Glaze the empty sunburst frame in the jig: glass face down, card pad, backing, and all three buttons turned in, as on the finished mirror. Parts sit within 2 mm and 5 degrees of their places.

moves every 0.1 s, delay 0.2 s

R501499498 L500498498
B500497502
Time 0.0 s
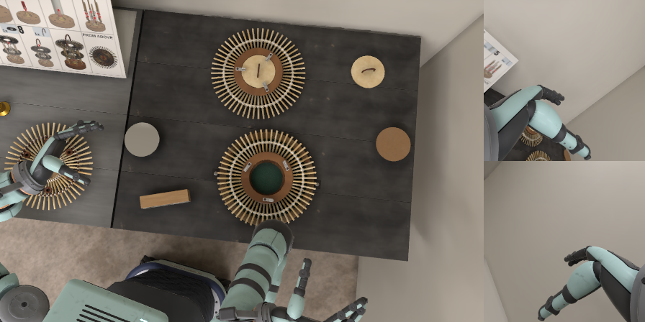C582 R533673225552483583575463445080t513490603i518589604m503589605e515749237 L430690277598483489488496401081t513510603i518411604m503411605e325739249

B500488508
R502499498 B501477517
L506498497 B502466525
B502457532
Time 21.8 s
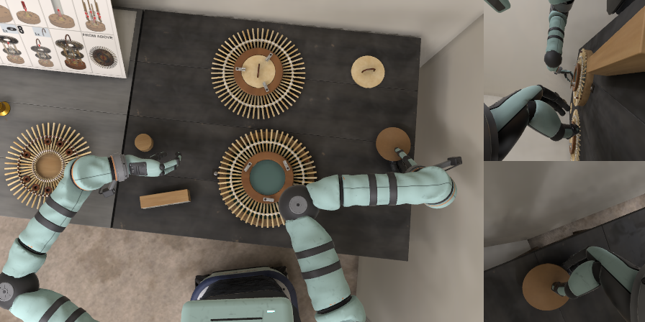C582 R596775291478554581514584448012t513526604i518550605m503551605e529742256 L453765287548572551412541526027t513481605i518442605m504441605e376742209

Rt500505500i500494500m500494500
Rt500505500m500494500
Rt500501500m500499500
Rt501507498i499495498m500500499
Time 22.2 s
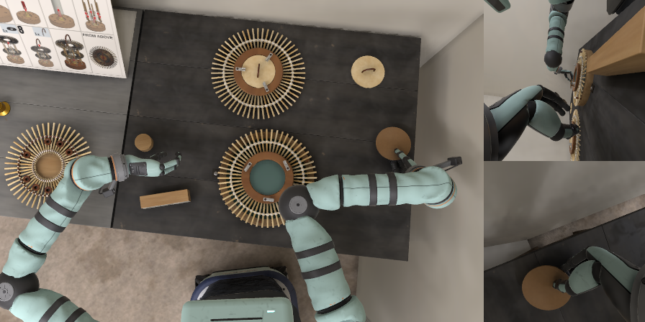C582 R596775291478554581514584448002t513529605i518545606m503544606e529742256 L453765287548572551412541526027t513481605i518442605m504441605e376742209

Rt501512495i499492496m500499498
Rt502516494i499492496m500497498
R501499499500500499500m500496498
R501495499i500492497m501495498e500504500
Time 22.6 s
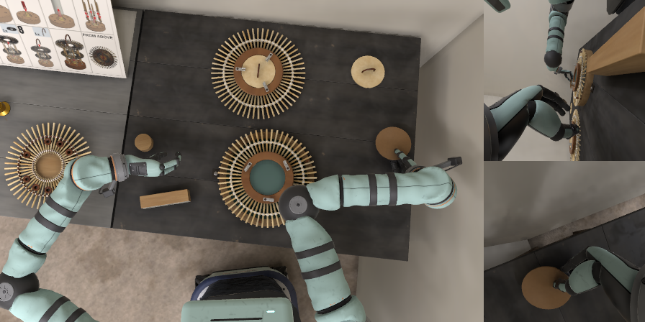C582 R596775291478554581514584448000t513531604i517542605m503544605e529742256 L453765287548572551412541526027t513481605i518442605m504441605e376742210

R501489499e501498500
R501479498e502489501
R501469497e502481501
R501466497e503478500
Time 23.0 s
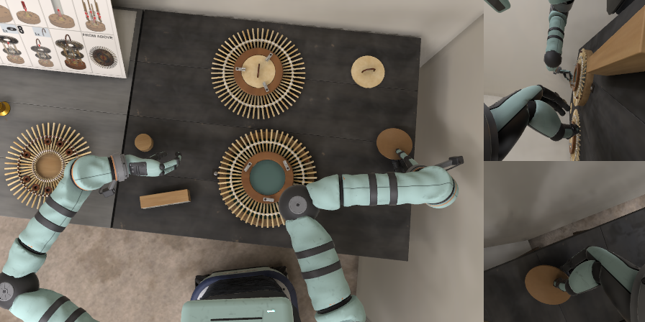C582 R596770290479554581515584448000t513532604i519542605m504543605e529739256 L453765287548572551412541526027t513481605i518442605m504441605e376742209

R501468497e504480500
R501478496
R501491498
hold
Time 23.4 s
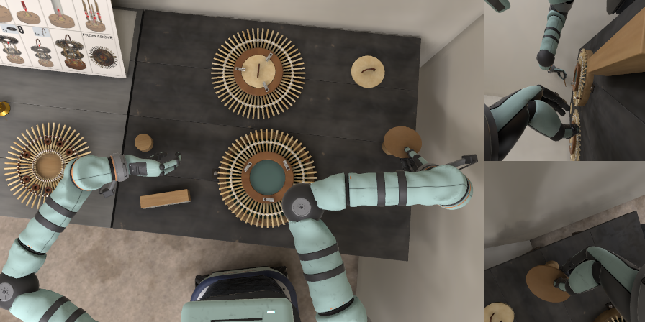C582 R596758289479554581515584448000t513532604i519542605m504543605e530732256 L453765287548572551412541526027t513481605i518442605m504441605e376742209

hold
hold
R503491502504498497500
R506482505509495493500
R510470508515491487500
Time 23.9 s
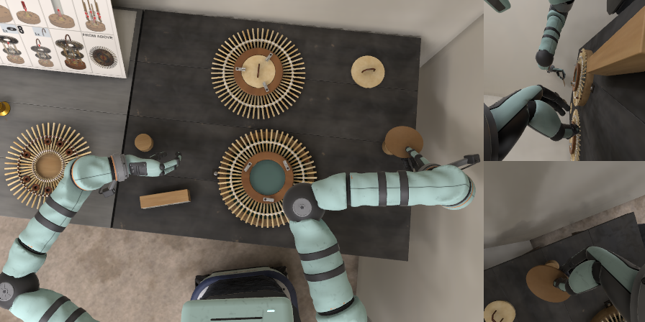C582 R596757289479554581515584448000t513532604i519542605m504543605e530730256 L453765287548572551412541526027t513481605i518442605m504441605e376742210

R513459511520487481500
R514452510522486476500
R513448508522486473500e508509503
R509448505521486471500e510512504
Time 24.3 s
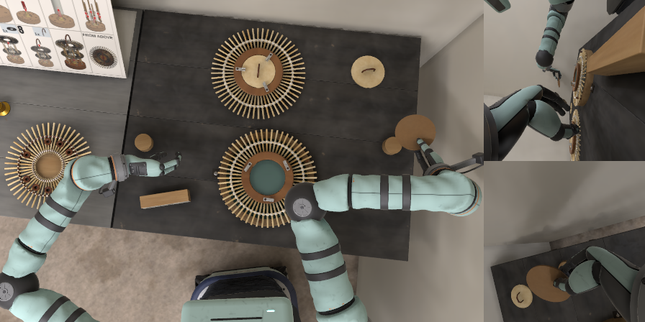C582 R601742294476538589542587474000t513532604i519542605m504543605e532730257 L453765287548572551412541526027t513481605i518442605m504441605e376742209

R506449502519487470500
R503450500518488468500
R500450498517489467500
R498452495515491466500
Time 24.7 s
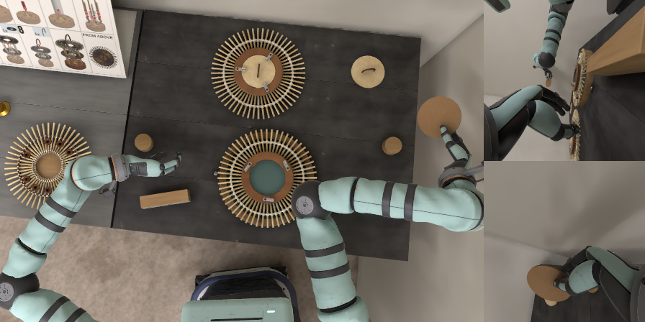C582 R604722297471525592574567505000t513532604i519542605m504543605e535732258 L453765287548572551412541526027t513481605i518442605m504441605e376742210

R495455493513492465500e514516504
R491457492512493465500e515518503
R488459491512494464500e516517503
R486462489511495464500e517515502
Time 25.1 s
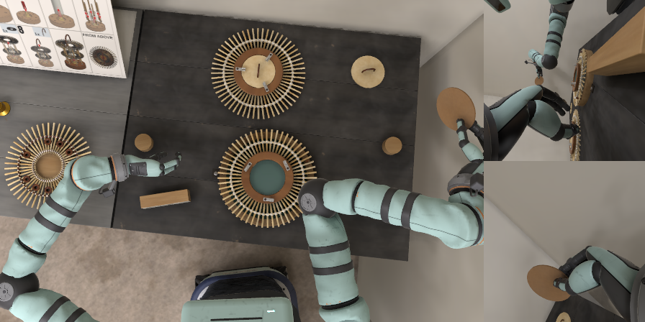C582 R603701295469521593595517528000t513532604i519542605m504543605e540736259 L453765287548572551412541526027t513481605i518442605m504441605e375742210

R483465490509496463500e518516502
R481466489508497463500e521515501
R479470488508498463500
R477473489507499463500
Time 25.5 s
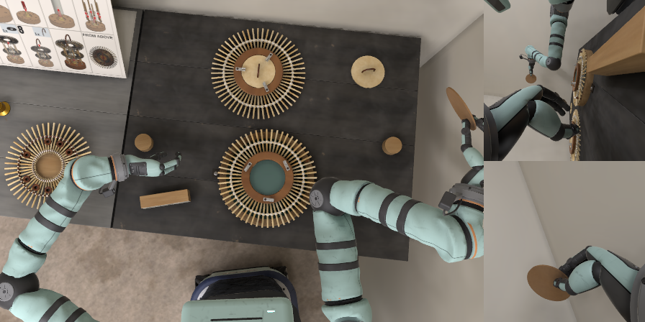C582 R596684292475524594586461533000t513532604i519542605m504543605e547741260 L453764287548572551412541526027t513481605i518442605m504441605e376742209

R475476490507499463500
R474479490507500462500
R473482489506501462500
R471485490505501463500
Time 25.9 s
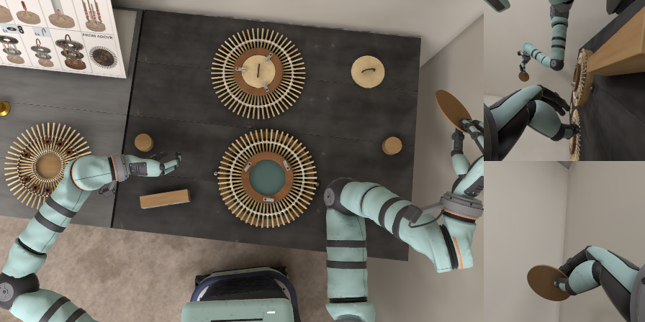C582 R587673287488525596550418528000t513532604i519542605m504543605e557745261 L453765287548572551412541526027t513481605i518442605m504441605e376742209

R470488491505501463500
R470491492505502462500
R469493493505502462500
R469497494505502463500e519502496
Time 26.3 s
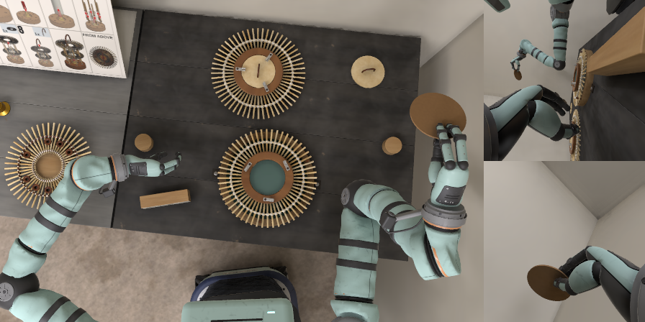C582 R572666283507518598490402519000t513532604i519542605m504543605e570747259 L453765287548572551412541526027t513481605i518442605m504441605e376742209

R468500494505502462500e516500496
R468503496504502462500t503513495e517499496 L500498499
R469505497504502463500e517497495
R470508497504502462500e515497495
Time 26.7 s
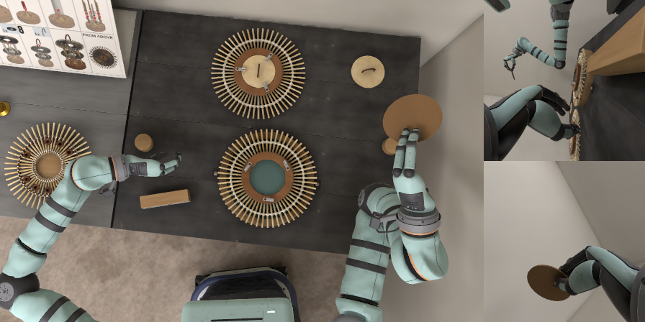C582 R559665281518504598438423514000t513532604i519542605m504543605e578746257 L453765287548572551412541526027t513481605i518442605m504441605e376742210

R470511498503501462500e513495495
R471515499502500462500e512495496
R472518500502499462500e511495496
R473521501502498462500e510494496
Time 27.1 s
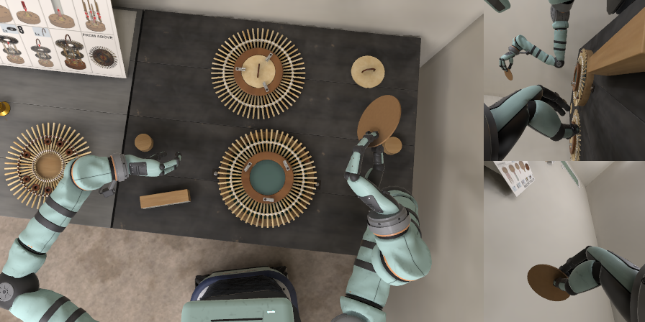C582 R547668281520489597409461514000t514532604i519542605m504543605e583743256 L453764287548572551412541526027t513481605i518442605m504441605e376742209

R474523501501498462500e508492497
R475526502500497462500e506492497
R477527502499495462500e505492497
R480531501498494462500e504491497
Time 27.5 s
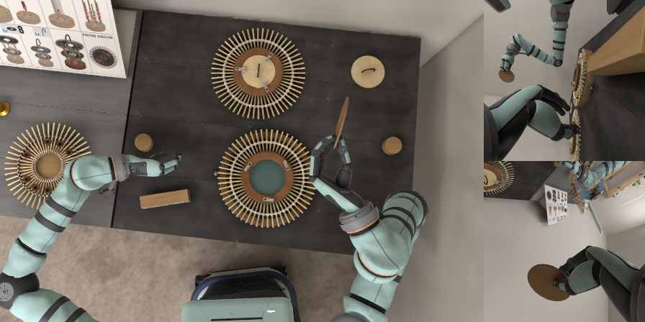C582 R532680282507476597404525513000t514532604i519542605m504543605e589738254 L453765287548572551412541526027t513481605i518442605m504441605e376742210

R482534501496493463500e502492499
R484536502495492464500e501492499
R486538501493490465500e500492499
R489540498491489465500e500491499
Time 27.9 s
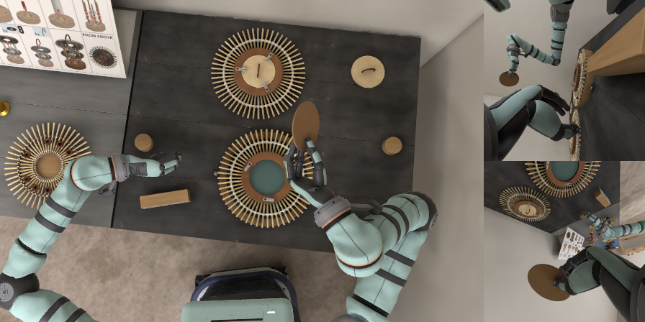C582 R524693283487480597428569505000t514532604i519543605m504543605e590735253 L453765287548572551412541526027t513481605i518442605m504441605e376742210

R492542496489488466500e498492500
R494544494486486468500
R496545492484485470500
R499546489481485473500
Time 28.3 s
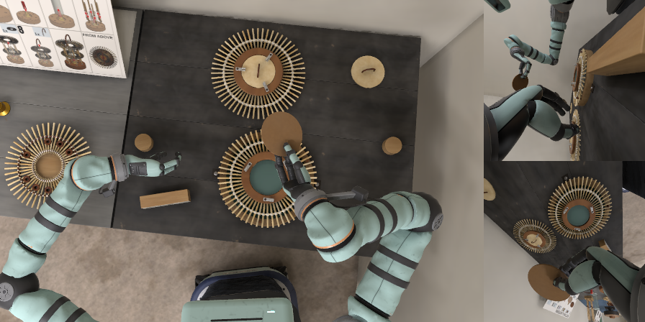C582 R517712283467505594475596486000t514532604i519543605m504543605e591730252 L453764287548572551412541526027t513481605i518442605m504441605e376742209

R501547485479484476500
R502545482478483479500t500513496
R503541480478484483500
R503530484482488489500
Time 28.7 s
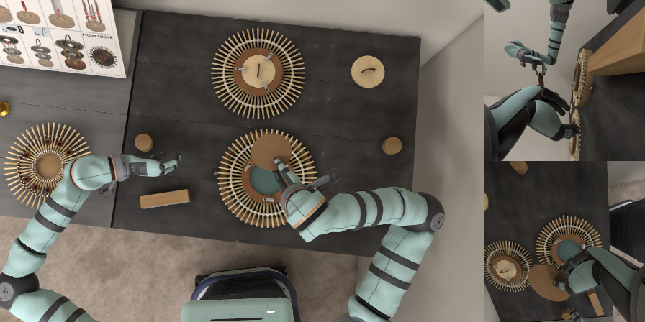C582 R516735278456545577522589460000t515532604i519543605m504543605e591728252 L453764287548572551412541526027t513481605i518442605m504441605e376742210

R502518488487492494500e499503501
R501507493
R501500497
R501499499499500500500
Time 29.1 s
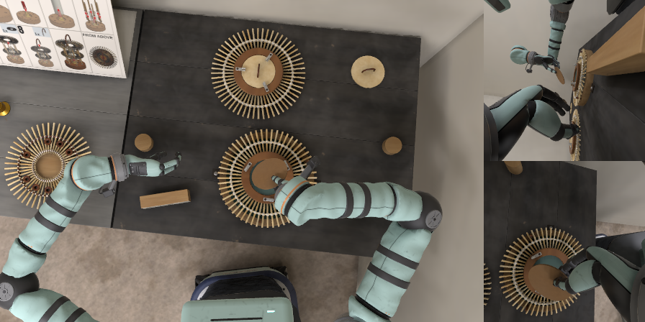C582 R517751270454572553546570445000t514533604i519543605m504543605e590728252 L453765287548572551412541526027t513481605i518442605m504441605e376742209

hold
hold
hold
R500505500503499501500
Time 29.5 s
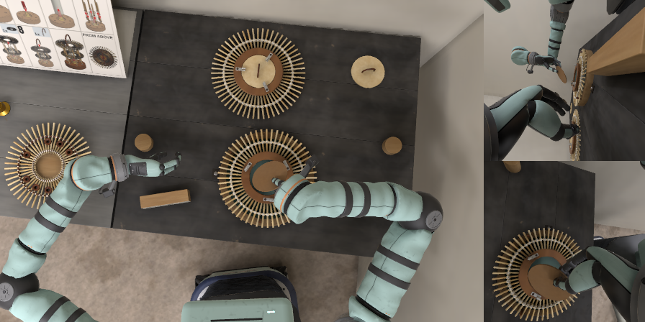C582 R517751270454573551547568444000t514533604i519543605m504543605e590728252 L453764287548572551412541526027t513481605i518442605m504441605e376742209

R499512501505498502500
R499517502505497502500
R499518502505498502500
R499515501
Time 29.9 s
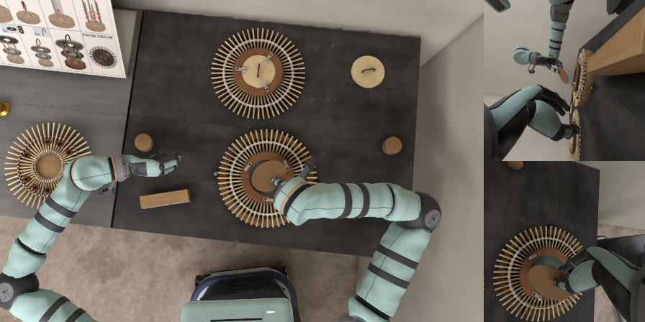C582 R517755270452570553547572448000t514533604i519543605m504543605e591734252 L453764287548572551412541526027t513481605i518442605m504441605e376742209

R499512500500499500500
R500509500498499499500
R501508499497500497500
R501507498496500496500
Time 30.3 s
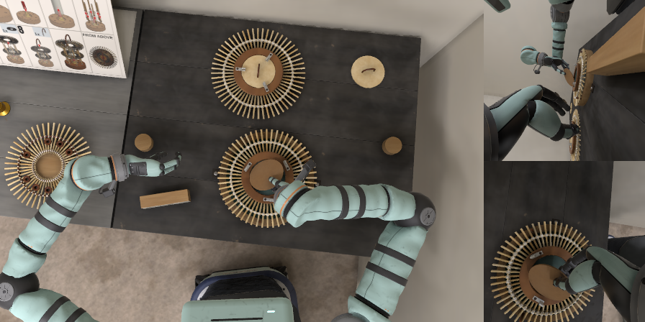C582 R516761271450568554547574451000t514533604i519543605m504543605e591740252 L453764287548572551412541526027t513481605i518442605m504441605e376742209

R501507498496500496500
R501506498496500496500
R501505498496500496500
hold
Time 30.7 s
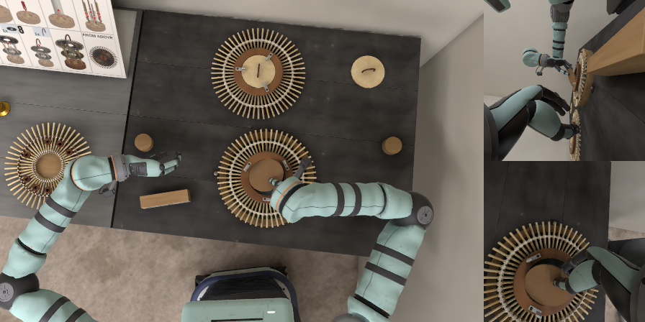C582 R516765271453573550551569448000t514533604i519543606m504543605e590740253 L453764287548572551412540526027t513481605i518442605m504441605e376742210

hold
hold
R500499500t500507497i499495498m500497498
R500498500t501500500i500499500m500499500
R500497500t500499500i500501500m500501500
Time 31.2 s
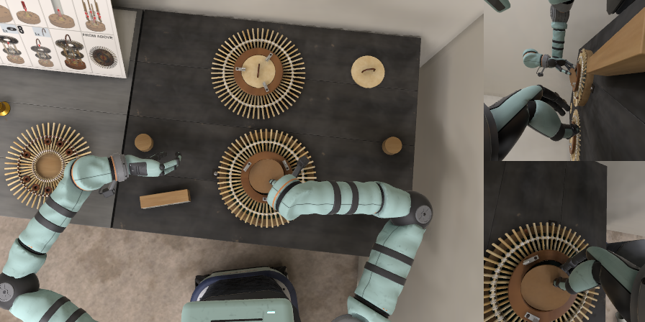C582 R517767270456576548553565446000t514532604i519544606m504544606e590739253 L453764287548572551412541526027t513481605i518442605m504441605e376742210

R500497500t500498500i500502500m500502500
R500497500t500498500i500502499m500502499
R500496499t500497500i500503500m500503500
R502496497t500492500i500509500m500509500
